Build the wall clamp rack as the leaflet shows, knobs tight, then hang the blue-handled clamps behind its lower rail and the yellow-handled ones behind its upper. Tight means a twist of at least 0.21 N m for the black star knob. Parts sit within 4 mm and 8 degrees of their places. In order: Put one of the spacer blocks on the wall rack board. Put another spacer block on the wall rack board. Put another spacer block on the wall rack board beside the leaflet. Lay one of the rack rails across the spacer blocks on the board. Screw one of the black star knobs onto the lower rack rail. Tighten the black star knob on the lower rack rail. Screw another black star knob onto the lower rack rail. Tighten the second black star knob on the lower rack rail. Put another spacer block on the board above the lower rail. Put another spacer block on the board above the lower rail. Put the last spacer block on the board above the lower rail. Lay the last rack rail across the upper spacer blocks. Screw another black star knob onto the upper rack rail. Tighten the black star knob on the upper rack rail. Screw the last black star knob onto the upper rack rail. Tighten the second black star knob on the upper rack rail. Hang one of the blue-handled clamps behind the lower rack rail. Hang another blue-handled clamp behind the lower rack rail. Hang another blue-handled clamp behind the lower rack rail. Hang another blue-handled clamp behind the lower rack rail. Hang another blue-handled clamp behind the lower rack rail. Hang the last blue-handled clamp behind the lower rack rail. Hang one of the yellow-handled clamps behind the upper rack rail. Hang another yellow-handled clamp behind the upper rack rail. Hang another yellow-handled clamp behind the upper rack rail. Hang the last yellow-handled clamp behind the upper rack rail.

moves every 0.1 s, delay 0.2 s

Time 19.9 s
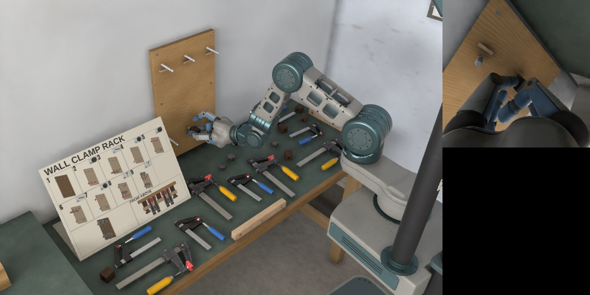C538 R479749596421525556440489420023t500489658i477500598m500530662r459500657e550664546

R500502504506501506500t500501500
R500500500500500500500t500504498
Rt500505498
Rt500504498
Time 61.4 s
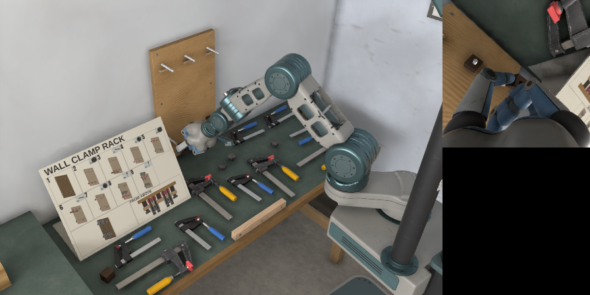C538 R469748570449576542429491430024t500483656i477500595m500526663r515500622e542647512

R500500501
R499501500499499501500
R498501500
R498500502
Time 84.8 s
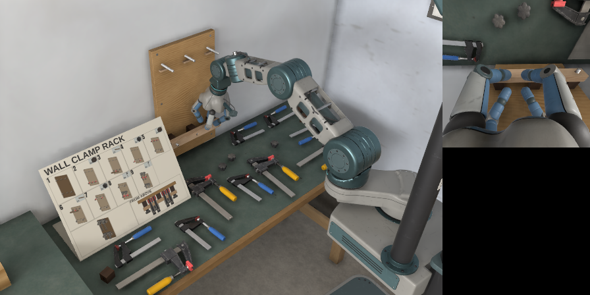C538 R490739597481596521402479505036t500473656i527500657m500528657r471500656e547657529

R513500490498485495500t500498501i502500501r498500501
R511502492498484495500
R510503493499483496500t500499500i501500500
R510504494499483496500
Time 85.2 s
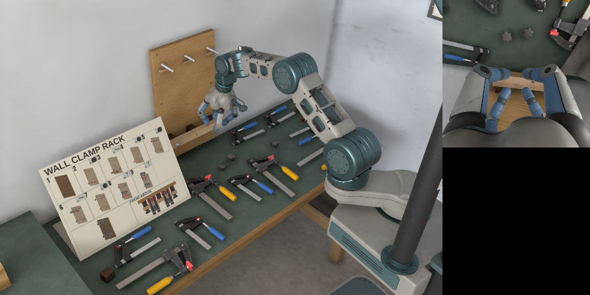C538 R496737592484598515402486486041t500470657i530500657m500530657r470500657e550653528

R510504495499483496500
R509506496499483496500
R508506497499483496500
R507506497499484496500e500504502
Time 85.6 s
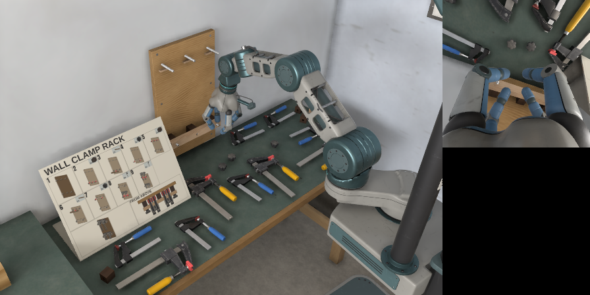C538 R501740589487599510409492459041t500470657i530500657m500530657r470500657e551652529

R507507498499484497500e500505502
R507508498499483497500
R507508500500483496500
R506509500500483496500
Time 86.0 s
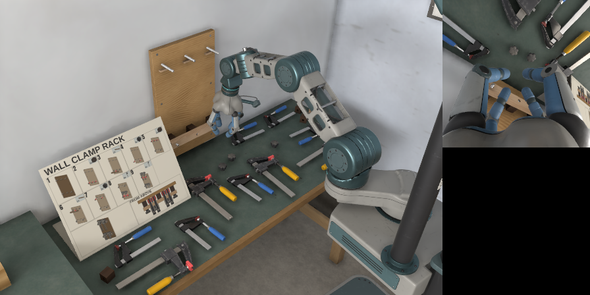C538 R503742588489599506420495440041t500470657i530500657m500530657r470500657e551653530

R505508501499483496500
R506508502499484496500
R505510502500484497500
R505511501500483498500
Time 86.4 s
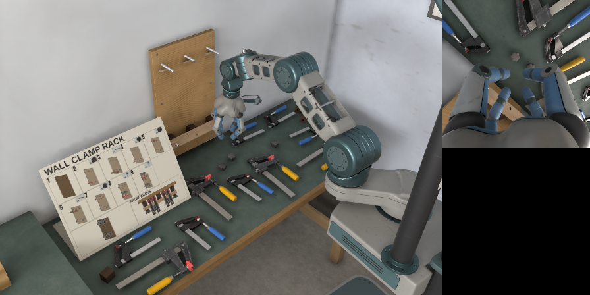C538 R506746588494600503438498422041t500470657i530500657m500530657r470500657e551655533

R505513502499483498500
R505515503499483498500
R504517502500483499500
R504518502500483499500
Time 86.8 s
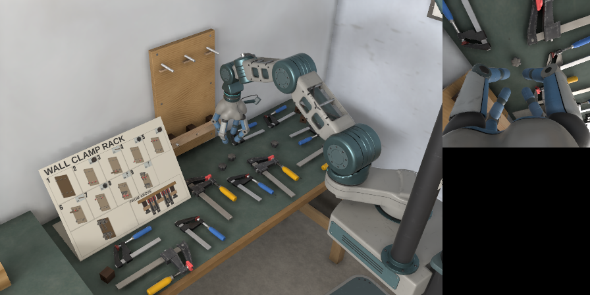C538 R508752589497600500459499409041t500470657i530500657m500530657r470500657e550658536

R505520502499483499500
R504520503499484499500
R503516502500487499500
R502511502501491499500
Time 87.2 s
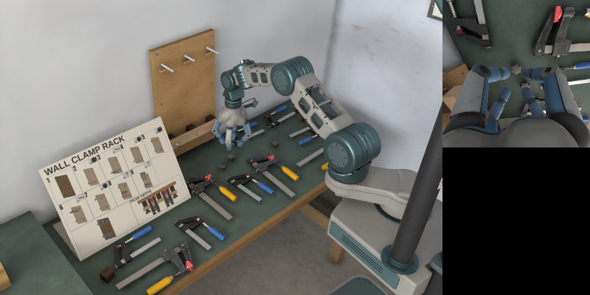C538 R510760590499600498484498401041t500470657i530500657m500530657r470500657e550662539

R501505501500495499500
hold
hold
R500501499
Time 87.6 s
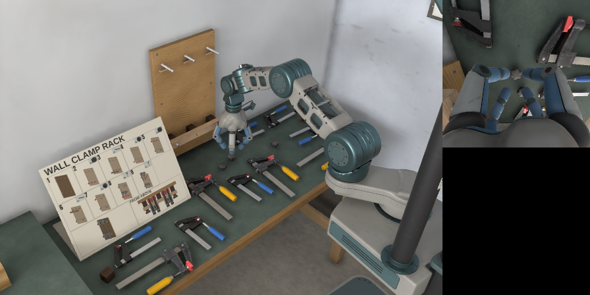C538 R510763591500600499493499400041t500470657i530500657m500530657r470500657e549664540

R500506500
R501512500
R501519500e498513501
R500523501
R500521500
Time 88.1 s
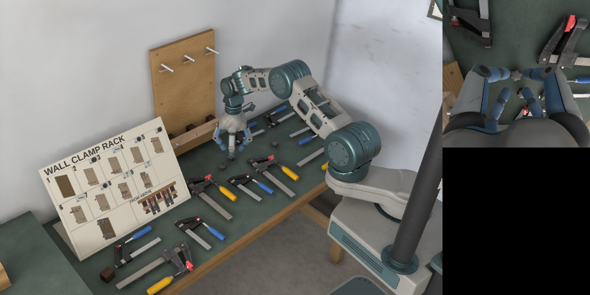C538 R511766590500600498493498400041t500470657i530500657m500530657r470500657e548667541

R501515500
R500507500
hold
hold
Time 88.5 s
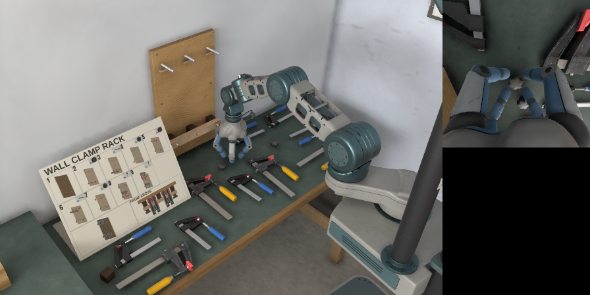C538 R511774591500600498492498400041t500470657i530500657m500530657r470500657e548671542

hold
Rt500505500i495500500m500495500r504500500
hold
Rt500505500i495500500m500495500r504500500
Rt500505500i495500500m500495500r504500500
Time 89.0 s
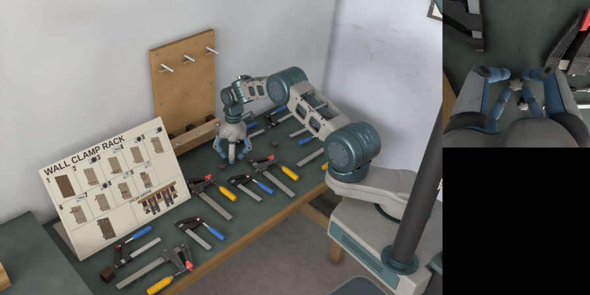C538 R511774591500600499492499400035t500473657i527500657m500527657r472500657e548671542

Rt500505500i495500500m500495500r504500500
Rt500505500i495500500m500495500r504500500
Rt500499500i495500500m500499500r505500500
Rt500499500i498500500r499500500
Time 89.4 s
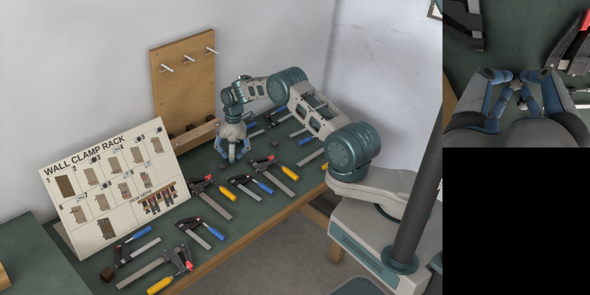C538 R511774591500600499493499400027t500478658i521500658m500523658r476500658e548671542

Rt500506497i494500497m500491496r507500497
Rt500511495i487500493m500484493r514500493
Rt500510496m500485493
hold
hold
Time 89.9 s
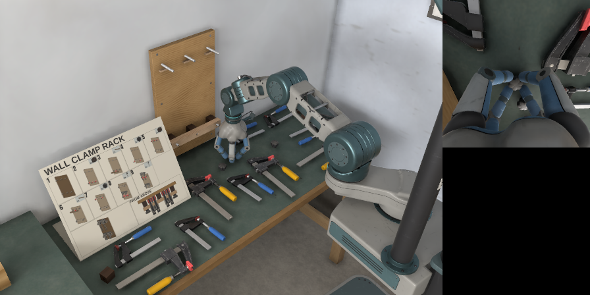C538 R511774591500600499493499400024t500479657i520500657m500522658r477500657e548671542

R501491500503499503500r512500495
R502481499507498505500
R501475498511497507500
R500475498513496508500
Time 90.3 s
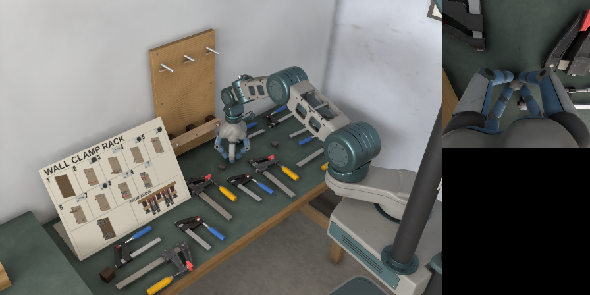C538 R511772591497600502493501400024t500479657i520500657m500522658r477500657e549666539

R501477498514496509500
R501479499515496509500
R500481500515496509500
R500484500515496510500
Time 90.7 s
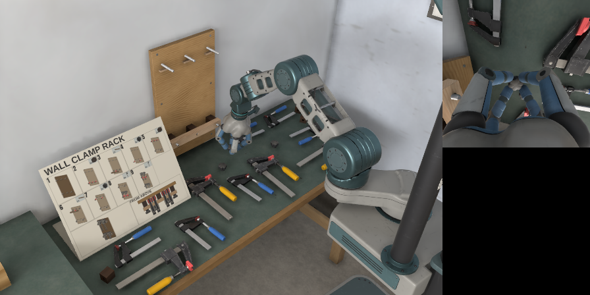C538 R511762591484597521498520402024t500479657i520500657m500522658r477500657e553653529

R500486500514496510500e512489481
R500487501514496509500t500509496m500485493r513500494
R499488502515496509500
R499490502515496510500
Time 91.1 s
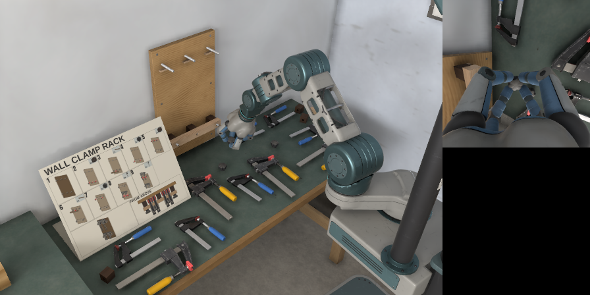C538 R510754591468585541499543410024t500479657i520500657m500522658r477500657e558647521

R499493502515496510500t500510496i486500493m500483492r515500493
R499494502515496510500t500511495m500482491r516501493
R499497502515496510500t500512495i484501492m500480490r518501492
R500499503514496510500
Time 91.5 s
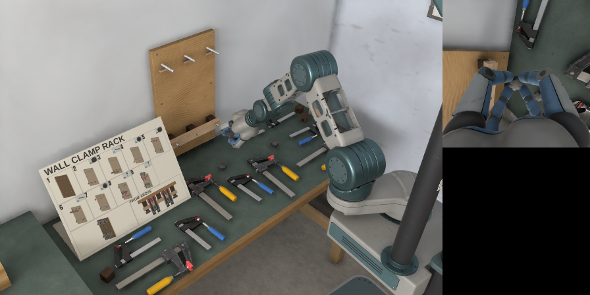C538 R509750593454568556497562422023t500479657i520500657m500521657r477500657e561647519

R499500503512497508500r517501492
R499501502509499505500i484501492r517501492
R495501501507499504500e503523487
R496501502507499504500
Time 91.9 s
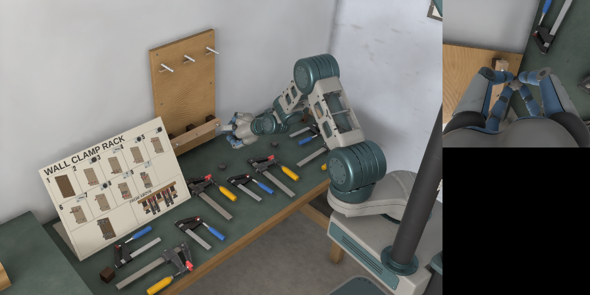C538 R508749594445552565492575434023t500479657i520500657m500521657r477500657e563652523

R500500501510499505500
R500502506513500507500e520551466
R497502504515499509500
R496502505516499509500
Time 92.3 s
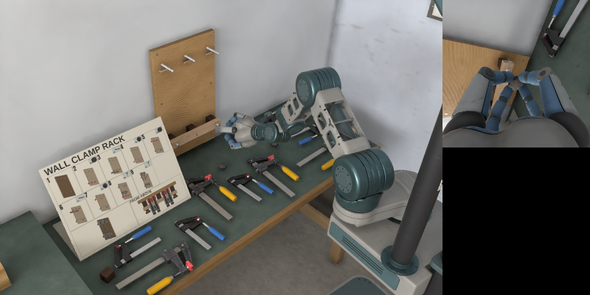C538 R507750596441541570489581443023t500479657i520500657m500521657r477500657e568667513

R495505509516499509500
R493504507517499509500
R494504505515499508500e511569482
R495504505511500507500e508559483
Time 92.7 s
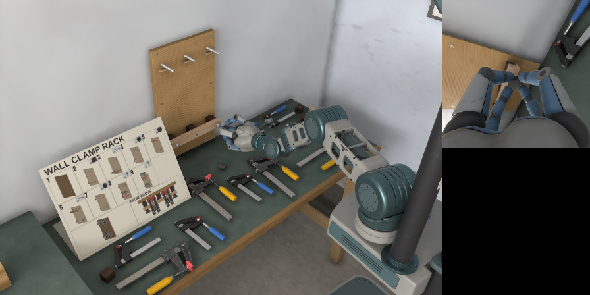C538 R505750599436513576478591465023t500479657i520500657m500521657r477500657e573693505

R497501502508500505500e504540489
Re501518495
hold
hold
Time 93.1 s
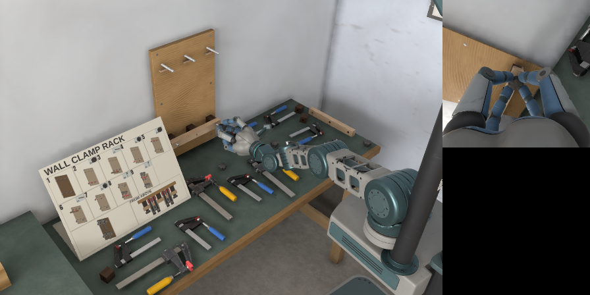C538 R503750600435500576472593476023t500479657i520500657m500521657r477500657e576710500

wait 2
Rt500512494i484501492r517501492
R499500501499500500500i484501493r517501492
R497501501498500499500i484501493r517501492
R497500501i485501493r517501492
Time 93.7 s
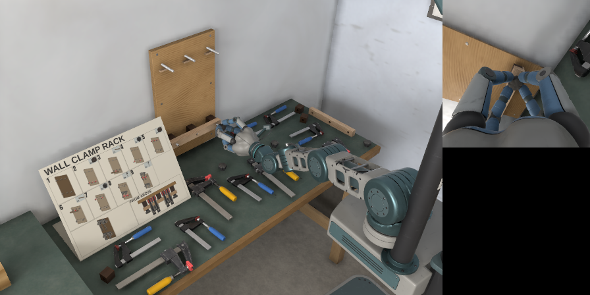C538 R503750600435500576472593476023t500479657i520500657m500521657r477500657e575710500

R498500501498500498500i484501492r517501492
R499499502i484502492m501480490r517501492
R499499502i484502492m501480490r517502492
R499500502i484502492m501480490r517502492
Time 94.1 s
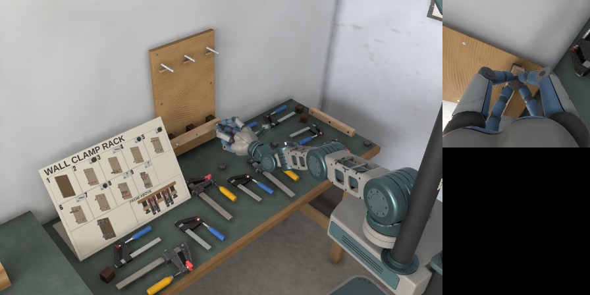C538 R502750601435503576473593473023t500479657i519500657m500521657r477500657e575708501

R499500502i484502492m501480490r517502492
Ri484502492m501480490r517502492
R498500501i484502492m501480490r517502492
Ri484502492m501480490r517502492
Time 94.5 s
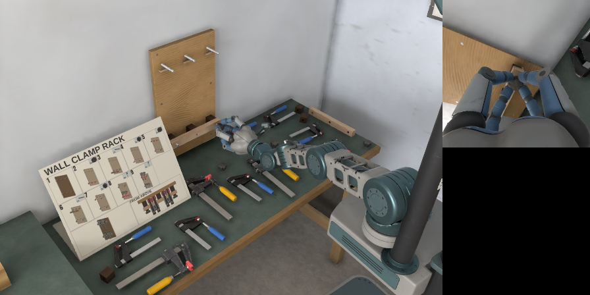C538 R502750602435504576474593473023t500479657i519500657m500521657r477500657e574708501

R499500501i484502492m501480490r517502492
R500500500i484502492m501480490r517502492
Ri484502492m501480490r517502492
Ri484502492m501480490r517502492
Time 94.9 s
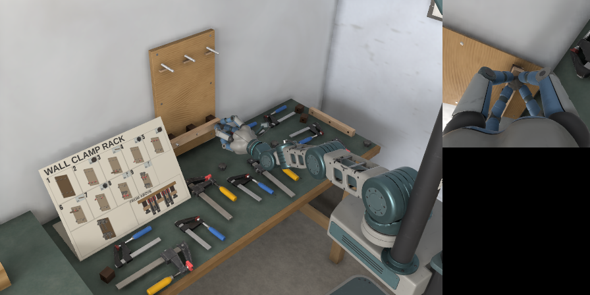C538 R501750602435503576474593473023t500479657i520500657m500521657r477500657e574708501

Ri484502492m501480490r517502492
Ri484502492m501480490r517502492
Ri484502492m501480490r517502492
Ri484502492m501480490r517502492
R499499500495500504500i484502492m501480490r517502492
R499499500489501508500i484502492m501480490r517502492
R498499500483501515500i484502492m501480490r517502492
R498499500479502522500i484502492m501480490r517502492
R498499499473502530500t500511495i484502492m501480489r516502492
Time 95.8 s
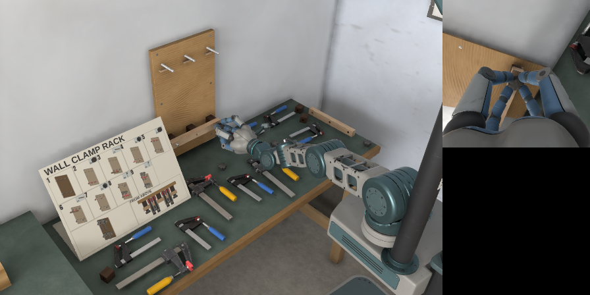C538 R501750602435506576466587464023t500479657i520500657m500522658r477500657e574706502

R498499499468503537500i484503492m501480489r516503492
R497499500465504540500i484503491m501480489r516503492
R497498500464504541500i484503492m501480490r516503493
R497498499464503542500i483503492m501480490r516503493
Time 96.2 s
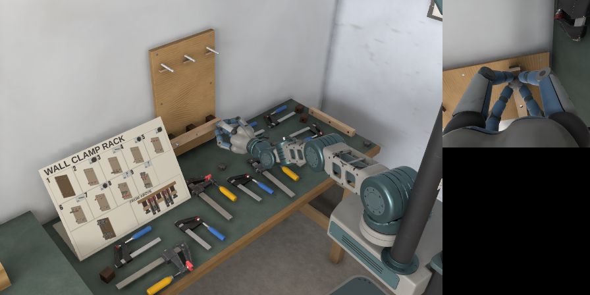C538 R501751602435506576432541439023t500479657i520500657m500521657r478500657e572701505

R497497499464503542500i483503491m501480490r515503493
R497496500463503542500i483503491m501480490r515503493
R498496500463503542500i483503491m501480490r515503493
R498496500464503542500i483502491m501481490r515502493
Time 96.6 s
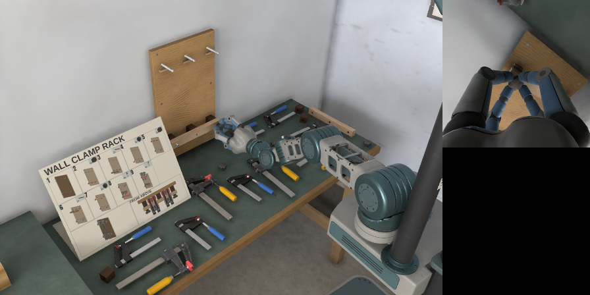C538 R501751601436507576428461442023t500479657i520500657m500521657r478500657e570696509

R498496501464504541500t500513494i483502491m501481490r515502493
R498495501464504541500i484502491m501481490r515502493
R499495501464503542500i484502492m502481491r515502493
R499496502464503542500i484502492m502482491r516502493
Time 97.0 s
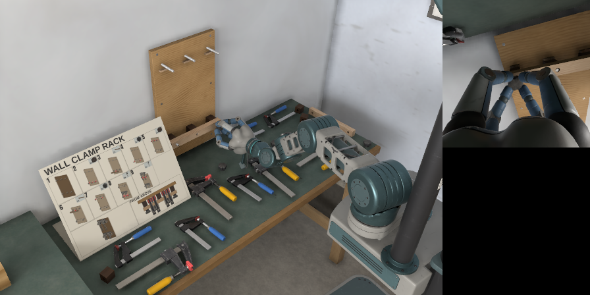C538 R500750601436508576476403490023t500478657i520500657m500520657r477500657e567691514

R500496502464504542500i484502492m502482491r516502493
R500496502464504542500i485502493m502482491r516502493
R500496503464504542500i485502492m502482490r517502492
R500497503465504542500i485502493m502482491r517502492
